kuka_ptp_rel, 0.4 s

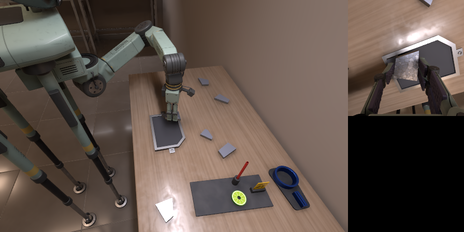R joints -16 110 75 118 66 93 -64, 494 -296 74, 1 -1 -100, -66 -75 0, 51. Torso joints 619. Base. Camera 181 -772 650, 38 57 -72, 84 -54 2

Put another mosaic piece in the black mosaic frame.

PTP_REL {A1 -4.62, A2 -0.41, A3 -2.33, A4 11.24, A5 -1.26, A6 -2.66, A7 -32.78}
GRIP(48.0)
